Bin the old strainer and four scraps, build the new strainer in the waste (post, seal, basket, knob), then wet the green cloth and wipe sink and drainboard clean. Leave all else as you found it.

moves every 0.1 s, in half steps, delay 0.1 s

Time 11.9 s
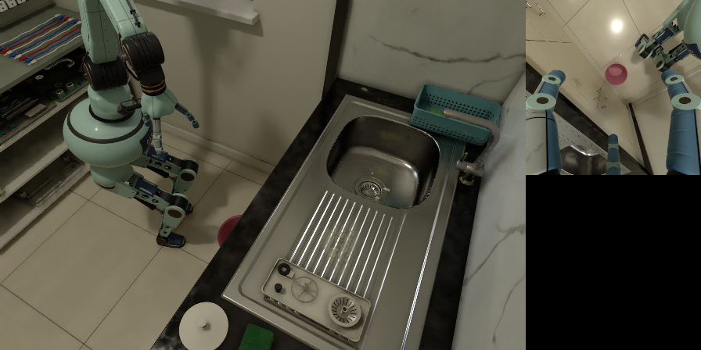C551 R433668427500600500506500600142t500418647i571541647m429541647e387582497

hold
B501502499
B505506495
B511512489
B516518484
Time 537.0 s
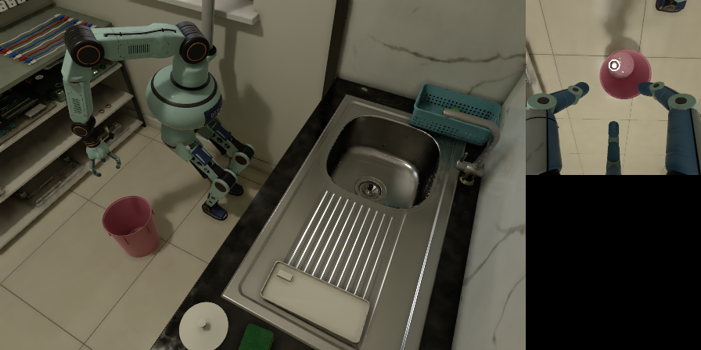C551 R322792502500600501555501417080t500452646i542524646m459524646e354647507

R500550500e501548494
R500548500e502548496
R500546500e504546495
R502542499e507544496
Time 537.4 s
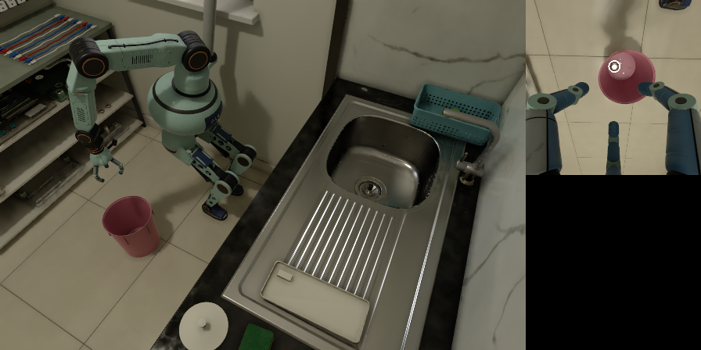C551 R322802502500600501555501417080t500452646i542524646m459524646e354658506

R502542499e507544496
R500544500e507546496
R500544500e507546496
R500542500e508544498
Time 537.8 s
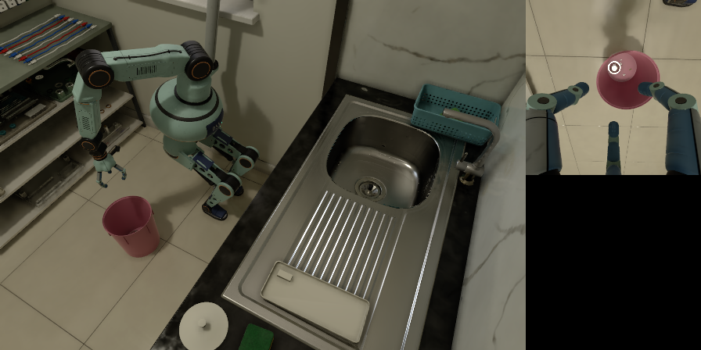C551 R322812502500600501555501417080t500452646i542524646m459524646e356668505

R500542500e508544498
R500538500e508542498
R500528500e509532499
R500514500
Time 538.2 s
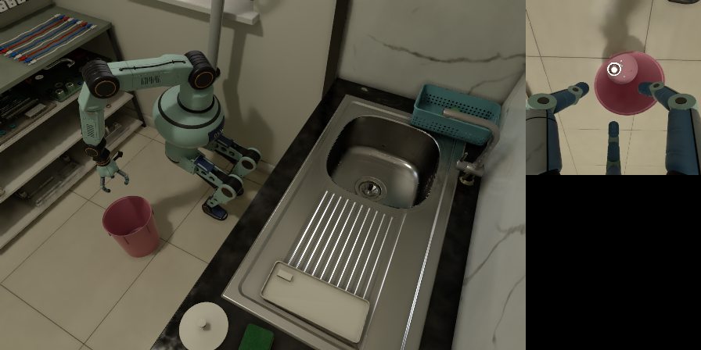C551 R322821502500600501555500417080t500452646i542524646m459524646e357678505

R500504500
hold
hold
hold
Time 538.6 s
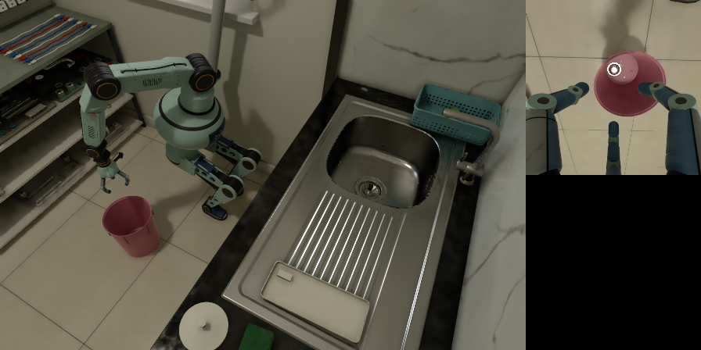C551 R322822502500600500555500417080t500452646i542524646m459524646e358680505

R498504501
R492518502502500499500
R484534505502502496500
R479552508503504493500
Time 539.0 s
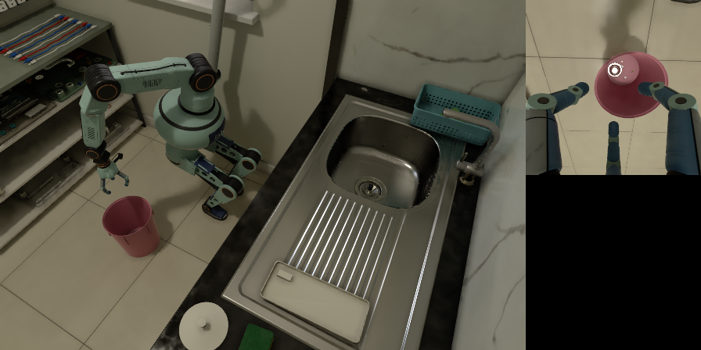C551 R321824503501600501555501417080t500452646i542524646m459524646e357682505

R473568510505504492500
R473574510506502494500
R475574508506502494500
R479568508504502495500
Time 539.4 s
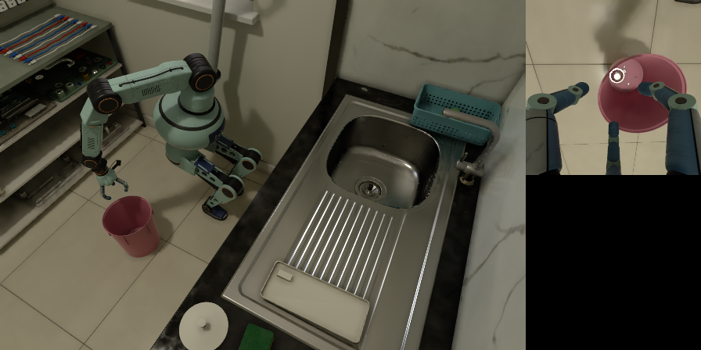C551 R316839505507600505553501415080t500452646i542524646m459524646e352697507

R485564507504502495500
R491556505
R498548504
R501542502
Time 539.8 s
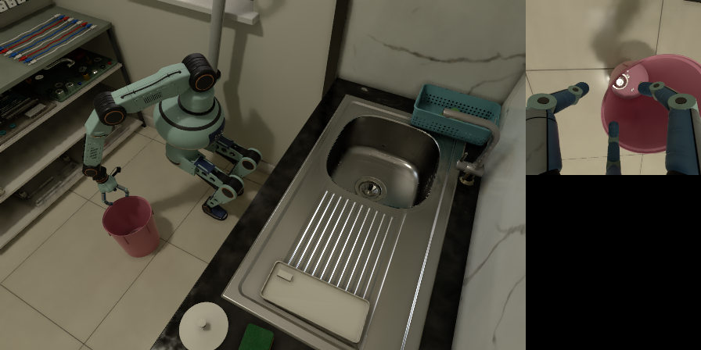C551 R313853506510599508552501415080t500452646i542524646m459524646e351715510

R504542502
R505544504
R505546504
R504544502
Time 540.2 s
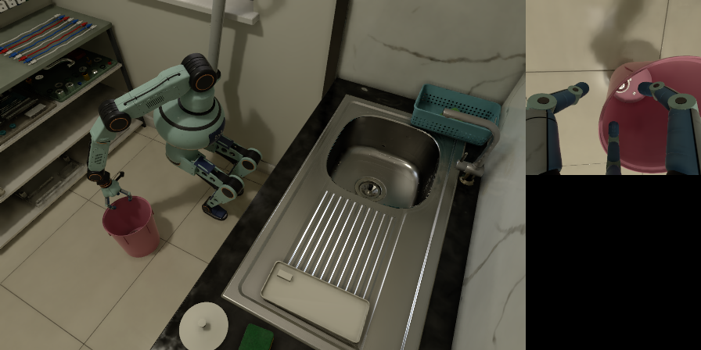C551 R314862507510599508552501415080t500452646i542524646m459524646e352724511

R503542501
R501534502
R501522502
R503510501
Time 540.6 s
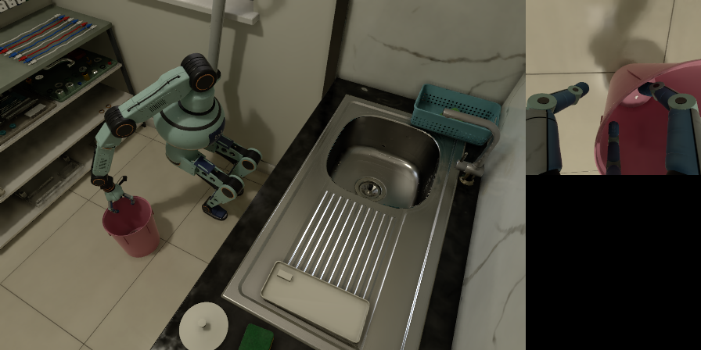C551 R314870507510599508552501415080t500452646i542524646m459524646e353734514

R500504500
R500502500
hold
hold
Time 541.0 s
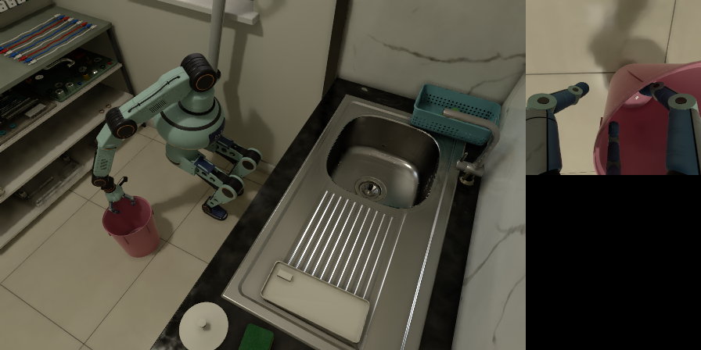C551 R314871507510599507552501415080t500452646i542524646m459524646e354736514

hold
Rt500505500i496497500m504497500
hold
Rt500505500i496498500m504497500
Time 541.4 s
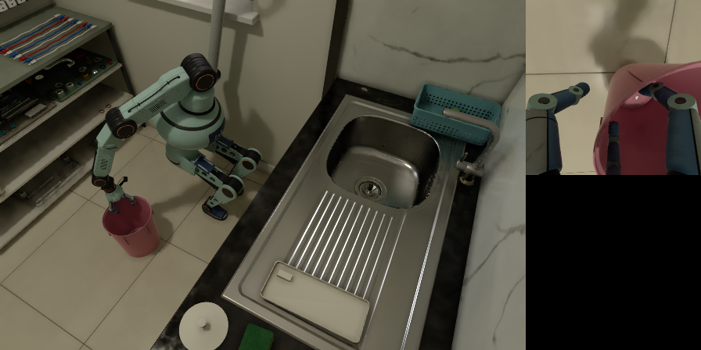C551 R314871507510599507552501415076t500455647i540523646m461523646e354736514

Rt500505500i496498500m504497500
Rt500505500i496498500m504498500
Rt500505500i496498500m504498500
Rt500505500i496498500m504498500
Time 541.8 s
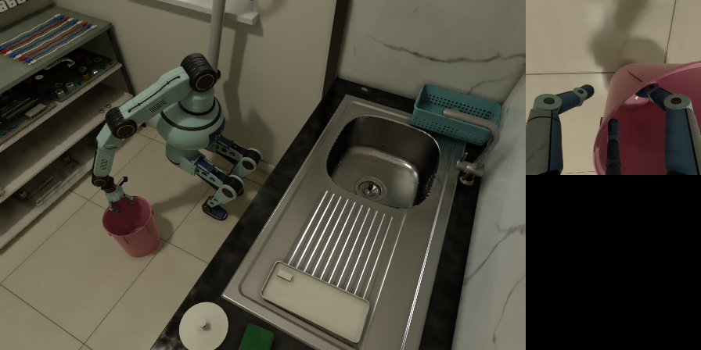C551 R314871507510599507552501415065t500461647i536521646m465520646e354736514

Rt500505500i496498500m504498500
Rt500505500i496498500m504498500
Rt500505500i496498500m504498500
Rt500505500i496498500m504498500
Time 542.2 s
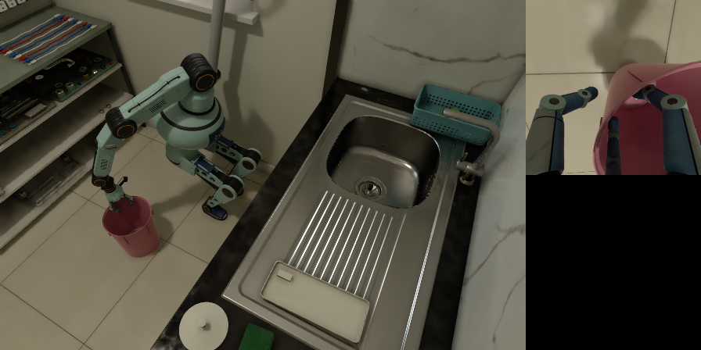C551 R314871507510599507552501415054t500467647i531518646m470518646e354736514

Rt500505500i496497500m504498500
Rt500505500i496497500m504498500
Rt500505500i496498500m504498500
Rt500505500i496498500m504497500
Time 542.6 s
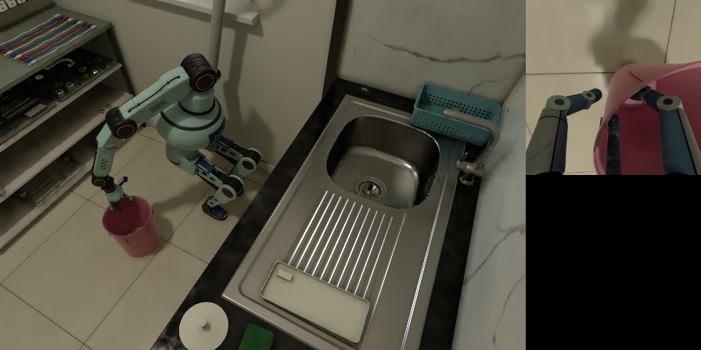C551 R314871507510599507552501415043t500473646i527515646m474515646e354736514

Rt500505500i496498500m504497500
Rt500505500i496498500m504497500
Rt500505500i496498500m504498500
Rt500505500i496498500m504498500
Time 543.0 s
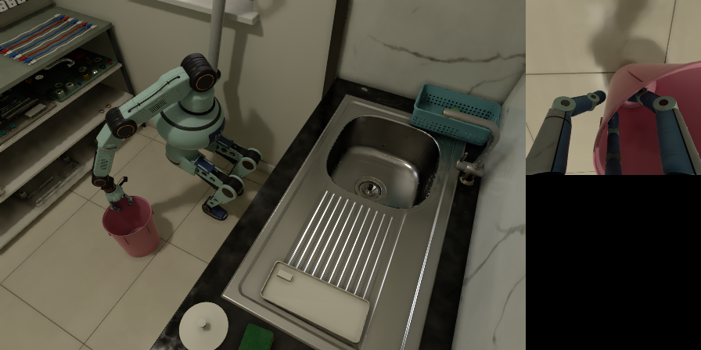C551 R314871507510599507552501415031t500480646i522513646m479512646e354736514

Rt500505500i496497500m504498500
Rt500505500i496497500m504498500
Rt500505500i496497500m504498500
Rt500505500i496498500m504498500
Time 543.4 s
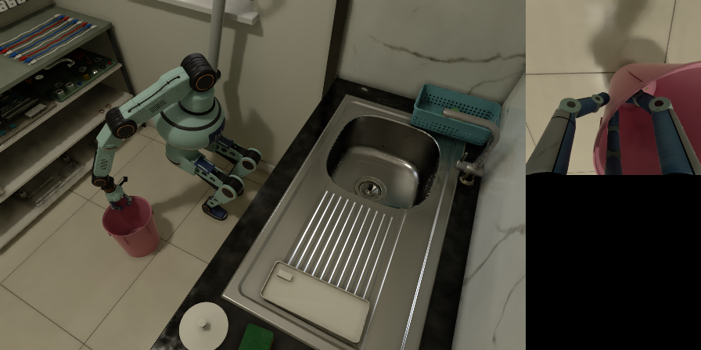C551 R314871507510599507552501415020t500486647i518510647m483510646e354736514

Rt500505500i496498500m504497500
Rt500505500i496498500m504497500
Rt500500499i496497500m504497500
Rt500499500i495497500m505497500
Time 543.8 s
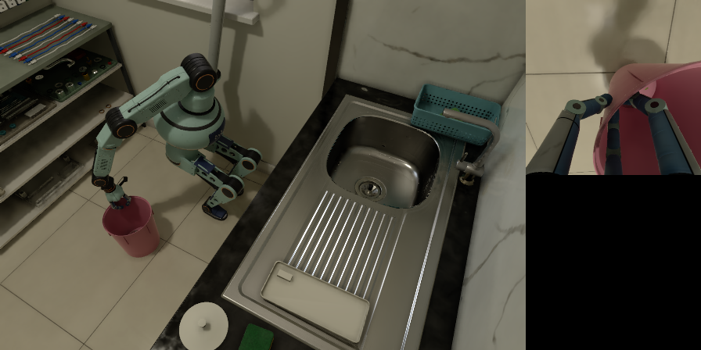C551 R314871507510599507552501415012t500490647i514508647m487508647e354736514

Ri495497499m505496499
Ri495497499m506496499
Ri495497499m506496499
Rt500501499i496497500
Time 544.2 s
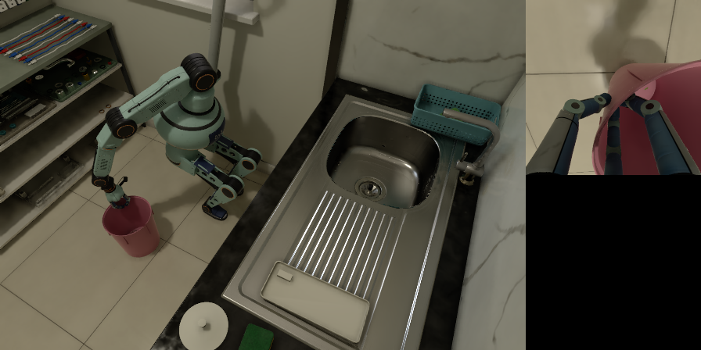C551 R314871507510599507552501415006t500488647i509505647m491506647e354736514

Ri496497500m505496499
Rt500506497i495497497m507495496
Rt500515492i485491488m517489487
Rt500523487i476486479m526484478
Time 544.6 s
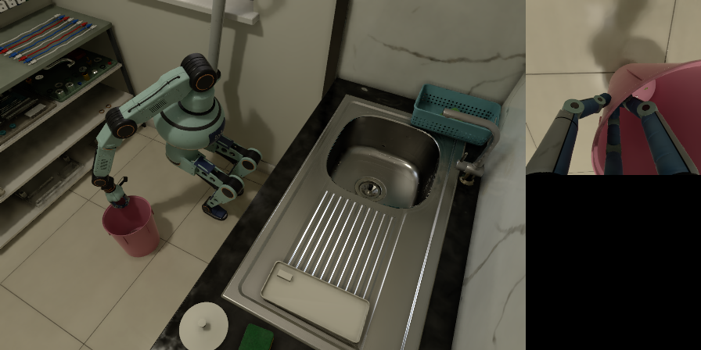C551 R314871507510599507552501415002t500488647i506504647m494505648e354736514

Rt500524485i474485477m528483475
hold
Rm527483476
hold
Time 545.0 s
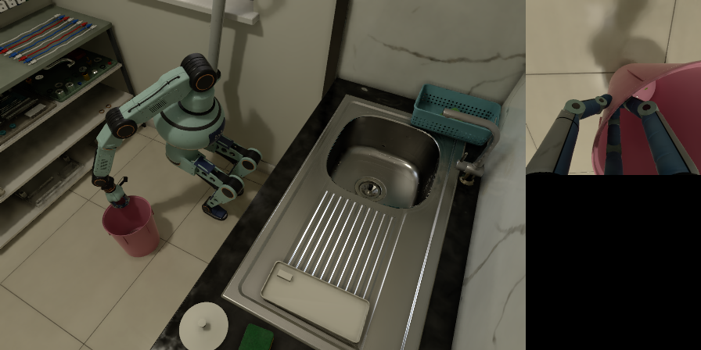C551 R314871507510599507552501415000t500490646i505503645m495504646e354736514

hold
hold
hold
hold
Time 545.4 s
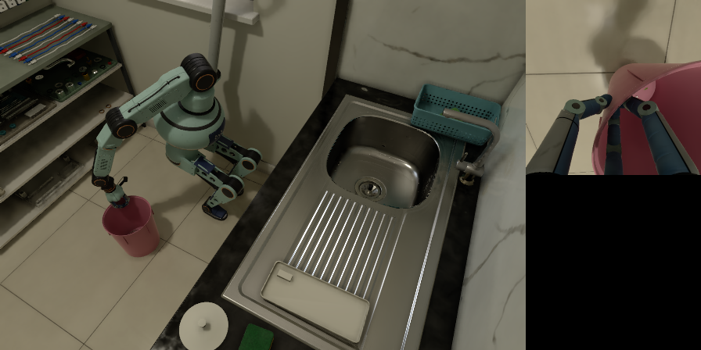C551 R314871507510599507552501415000t500490646i505503645m495504646e354736514

hold
hold
hold
hold
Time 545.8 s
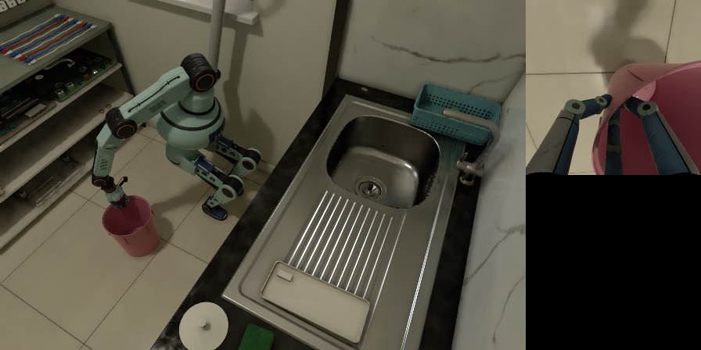C551 R314871507510599507552501415000t500490646i505503645m495504646e354736514

hold
R500492500
R500484500
R500480500
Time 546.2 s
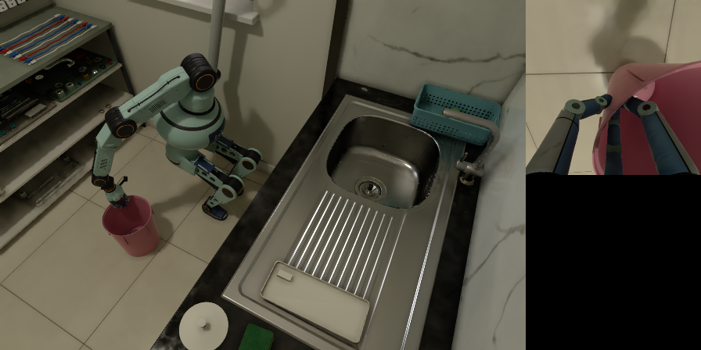C551 R315870507510599507552501415000t500490646i505503645m495504646e354735514

R500480500t500522486
R500478500
R500480500
R500488500
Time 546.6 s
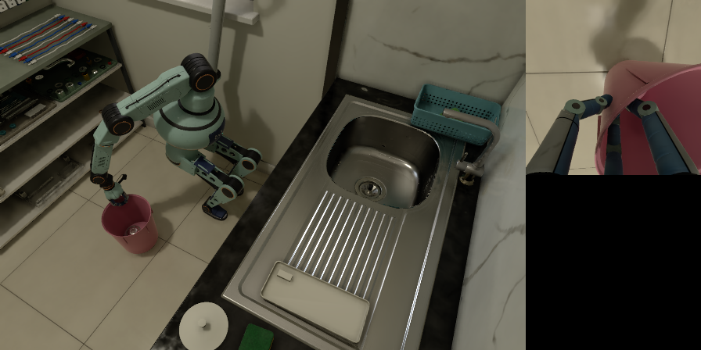C551 R314866507509599507552501415000t500491646i505503645m495504646e353730512

Ri475485478
hold
hold
R500498500496502498500
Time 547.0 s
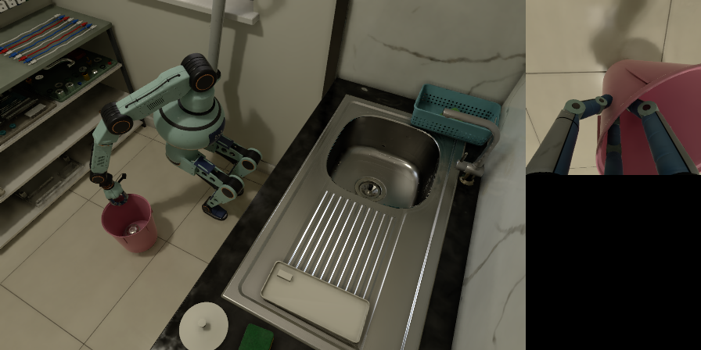C551 R315865507510599508552501415000t500491646i505503645m495504646e352728512

R498496501492502495500
R498496501491500494500
R500496500489500493500
R500494500486502492500
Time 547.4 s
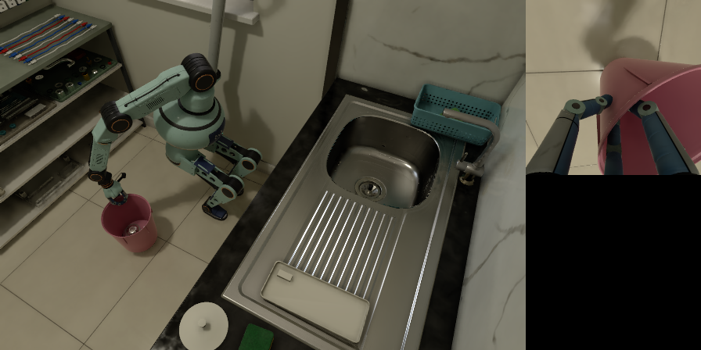C551 R315865507513599502552495415000t500491646i505503645m495504646e351729514

R499494503486502492500
R499494503488500491500
R498494501488500491500
R498494501489502493500
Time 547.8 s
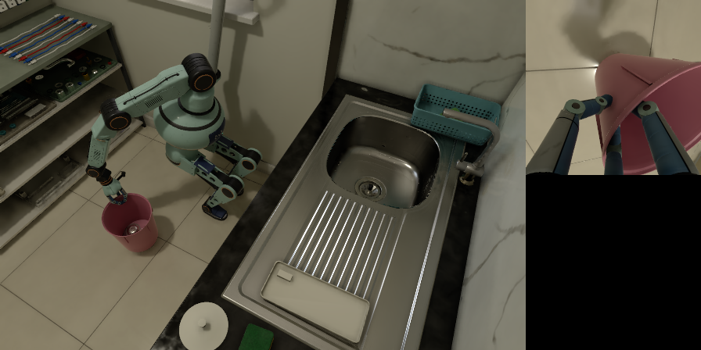C551 R315864507519598493551484415000t500491646i505504645m495505646e349729519

R498494501491502496500
R498496501
hold
Rt500521487
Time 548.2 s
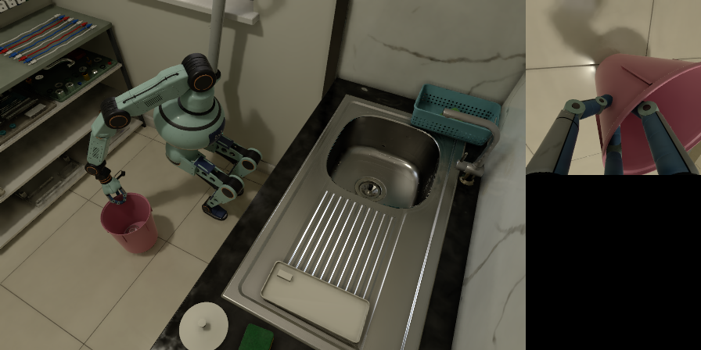C551 R314863507520597489549480415000t500491646i505504645m495505646e348729521

hold
R501498497
R509496488498496497500
R518496475496494498500
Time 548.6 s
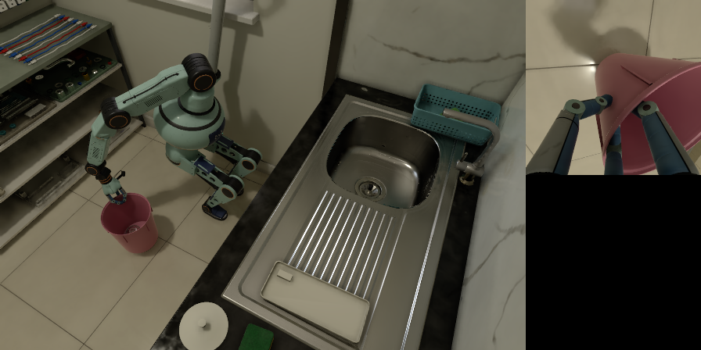C551 R315864507521597489550480416000t500491646i505504645m495504646e348729521

R526496463497492499500
R533494454497490499500
R535492450496490498500
R537494449495490496500
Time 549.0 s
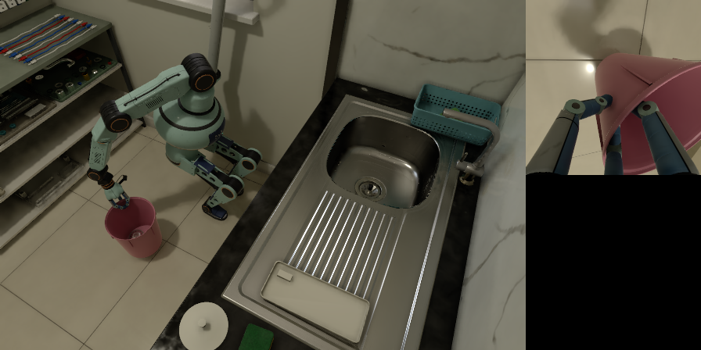C551 R321863498521597490555479419000t500491646i505504645m495505646e351728514

R541496452495490496500i474484477
R542496453496490498500
R541498456498490497500
R542500458498490497500
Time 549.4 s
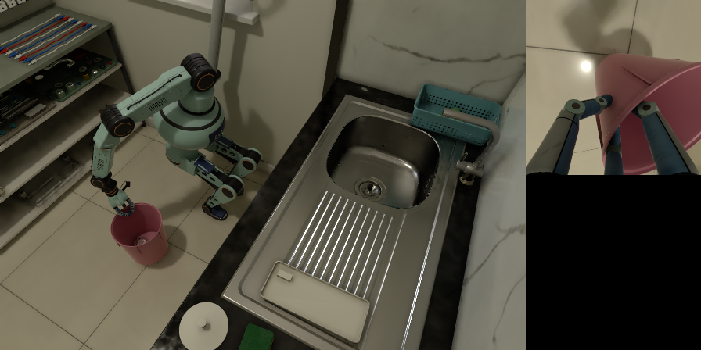C551 R330862488523597491561478424000t500491646i505504645m495504646e356726505

R545498458497488499500m527483475
R549496458497488499500t500521488
R549496461498488497500
R547496462498488497500
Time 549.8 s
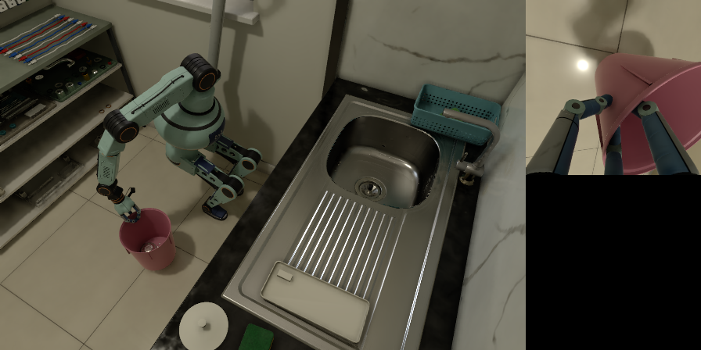C551 R341863479524597493568478430000t500491646i505503645m495504646e362724496

R550498462496488498500
R551498464496488498500
R552498466499488498500
R554498469499488498500
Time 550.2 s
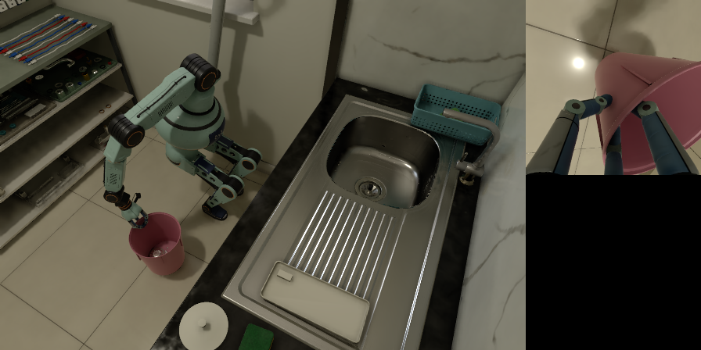C551 R352863470525597495574478436000t500490646i505503645m495504646e370723488

R556498468498486497500
R554496469498486497500
R552496470498488497500t500521488
R553498472498488497500
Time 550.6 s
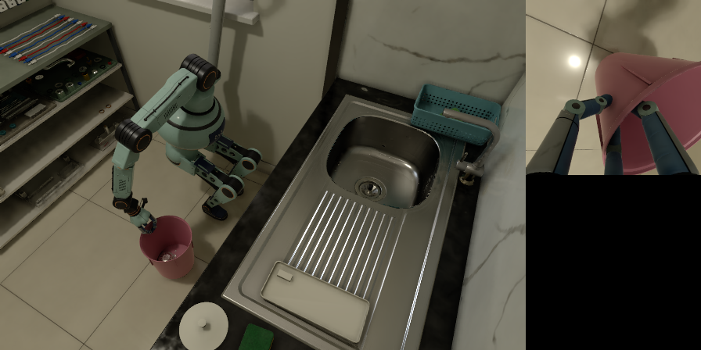C551 R364862464525597497580478444000t500490646i505503645m495504646e379722481

R557498474498486497500
R557498474498486497500
R558498476499486498500
R560498482499486498500
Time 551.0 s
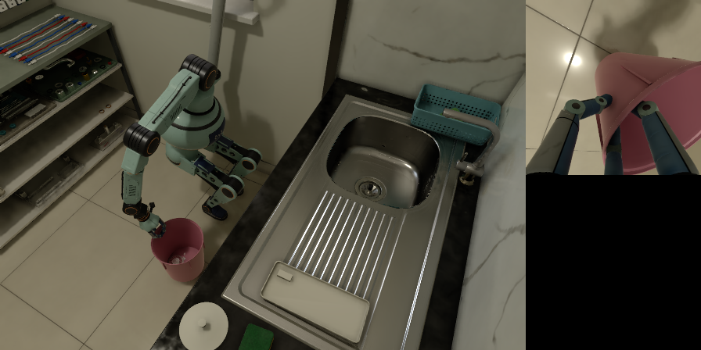C551 R377863458525597500585478453000t500490646i505503645m495504646e388722475

R560498482498486497500
R558498481498486497500
R559498485498486497500
R560498487498486497500
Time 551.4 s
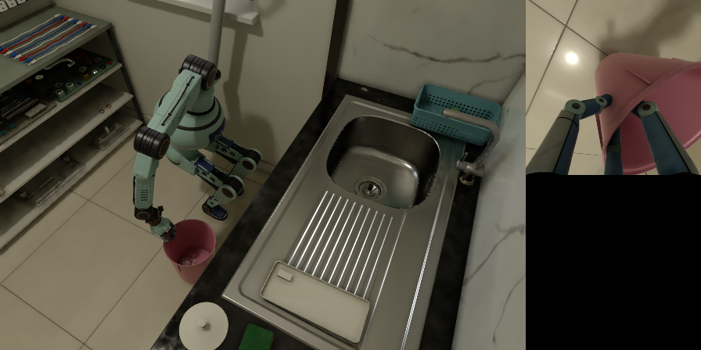C551 R390863454525597502590478462000t500490646i505503645m495504646e399721470

R560498487498486497500m527482476
R561498488501486497500i474484476m527482475
R563498492501486497500t500521488
R562496495500486496500
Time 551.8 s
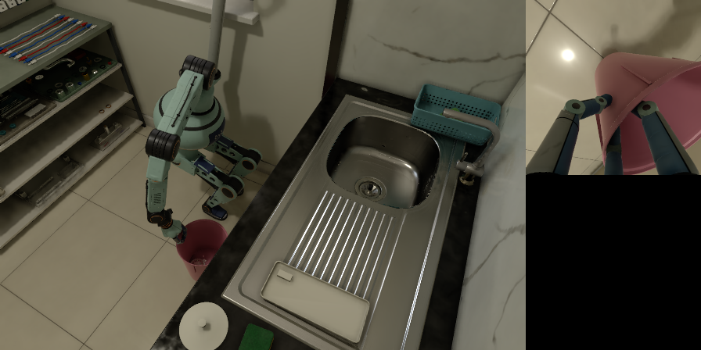C551 R404863452525597505593478472000t500490646i505503645m495504646e410720466

R563496496498486497500
R566498500498488497500
R564498501501488497500
R563496499501486497500t500521488
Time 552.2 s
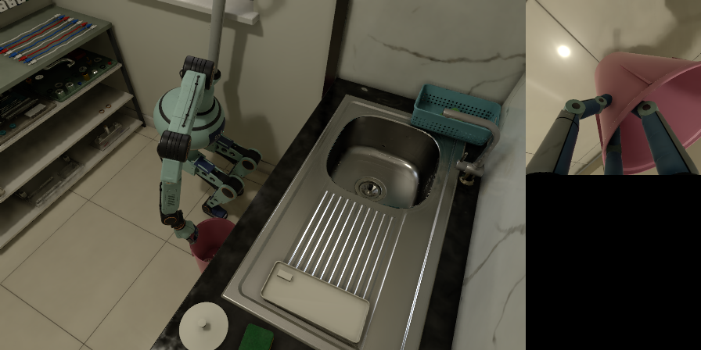C551 R418863451524597507596477482000t500490646i505503645m495504646e421719464

R559496501500486496500
R559498504500488496500
R560496506499488498500
R562496509499488498500
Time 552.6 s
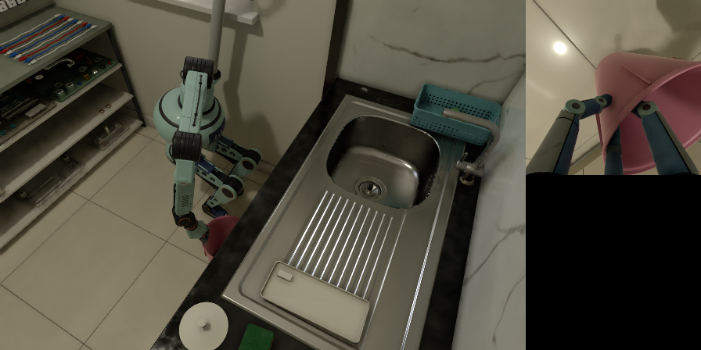C551 R431863452524597510597477491000t500490646i505503645m495504646e432719463

R562498509500488496500
R560498506500488496500
R547496504501490497500
R533498503501494497500
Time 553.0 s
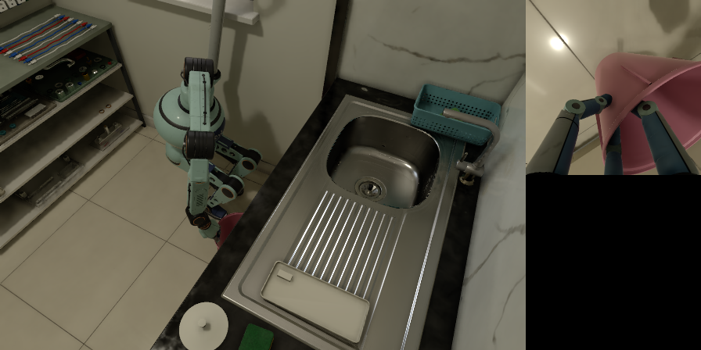C551 R445862454523597512597477500000t500490646i505503645m495504646e443718464

R517498501
R504498500
Rm526482475
hold
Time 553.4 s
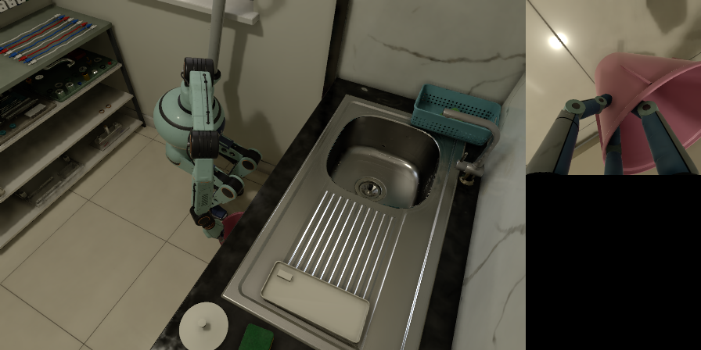C551 R448862454522597512597477502000t500490647i505503645m495504646e447718465

hold
R500502500
R502506499i474484476
R502508499
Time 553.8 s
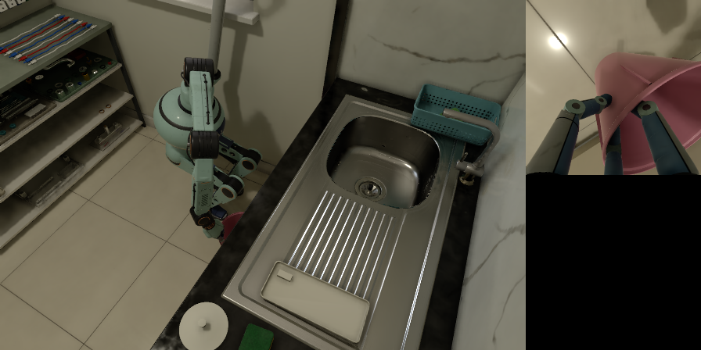C551 R448863454523597512597477502000t500490647i505503645m495504646e447718465

R503508498500498500500
R504510500
R503512501
R502512499500500500500t500520488
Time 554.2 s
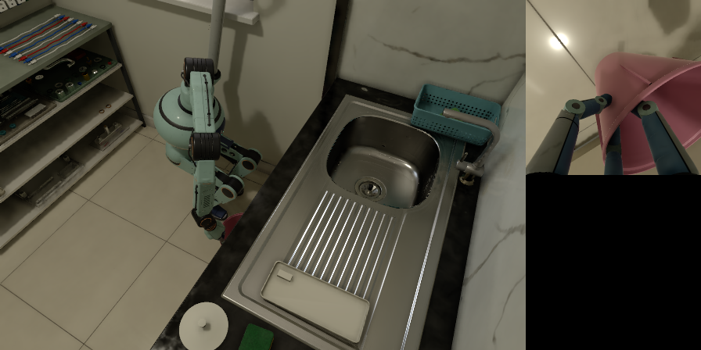C551 R449866454521597513598478503000t500490647i505503645m495504646e448721465

R500510500499500503500
R497508499499500506500
R496508498500500507500
R496508500501500509500
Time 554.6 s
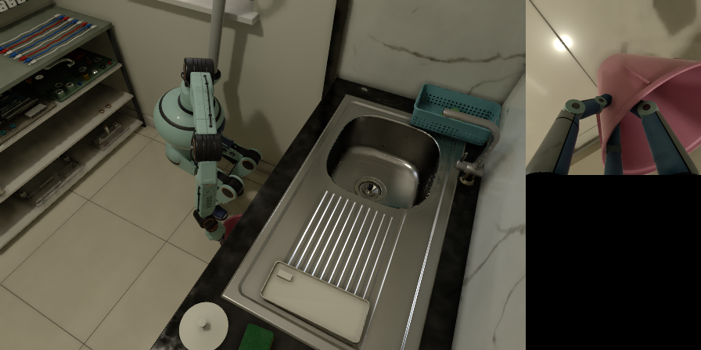C551 R448868454517598512598482503000t500490646i505502645m495504646e449723466

R494508501500500512500t500521488i475486479m526484477
R495508503498500513500
R495508503500500512500
R497508502501500509500
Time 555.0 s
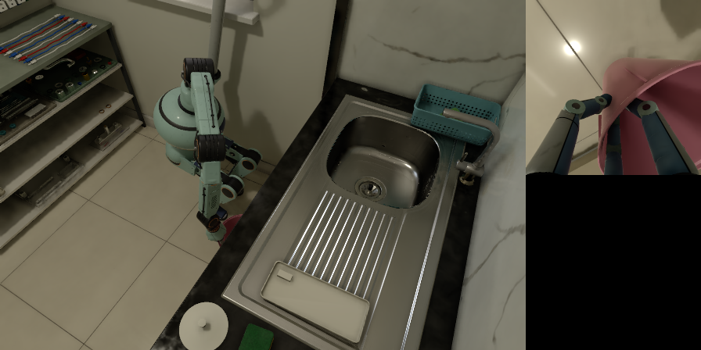C551 R447870455509599512600491503000t500490647i505502645m496504646e452724467

R498506501500500507500
hold
hold
hold
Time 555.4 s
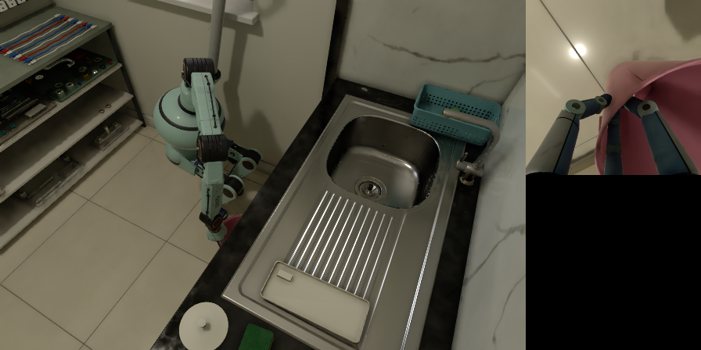C551 R446871455505599512600495503000t500490647i505502645m496504646e453725467

R500500500499500503500t500511494i486493491m514491490
Rt500500499i499500500m501500500
Rt500498500i502501500m498501500
Rt500496500i503502500m497502500
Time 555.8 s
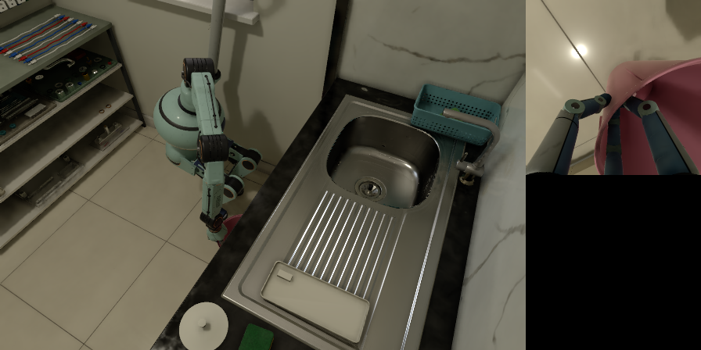C551 R446871455503599512600496503001t500488647i507503646m495505647e454725467

R500500500t500491500i509505500m490505500
Rt500481499i519511501m479511500
Rt500475500i528517501m471515500
Rt500475500i527516501m473515500
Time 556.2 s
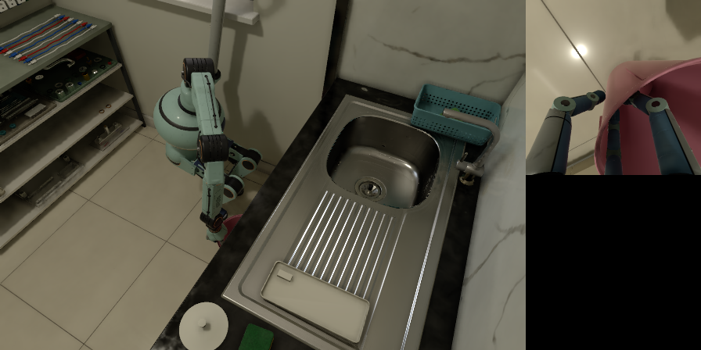C551 R446871455503599512600496503030t500474647i519510646m481512647e454725467

Rt500483500i518511500m482510500
hold
hold
hold
